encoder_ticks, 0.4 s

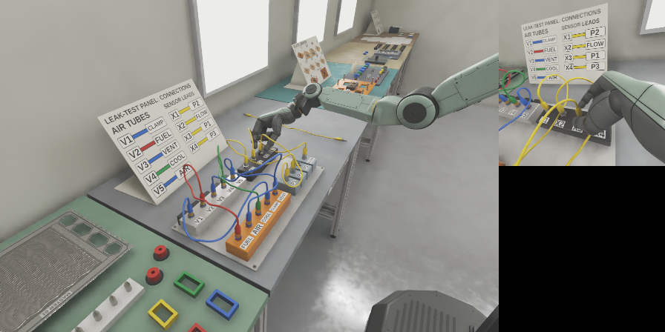R joints 12 40 50 49 -64 -9, 810 48 926, -4 70 -71, 100 2 -4, 11, tips 19 35 149, 21 78 150, 8 52 89, -13 48 78. Torso joints 692. Base. Camera 373 808 1410, 45 -70 -55, -85 -53 -2
2183,2500,2618,2604,1322,1949,11,19,35,149,21,78,150,8,52,89,-13,48,78,692,0,0,2048

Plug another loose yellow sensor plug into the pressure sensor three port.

2185,2501,2621,2604,1318,1950,12,20,34,149,20,78,150,8,52,89,-13,48,80,692,0,0,2048
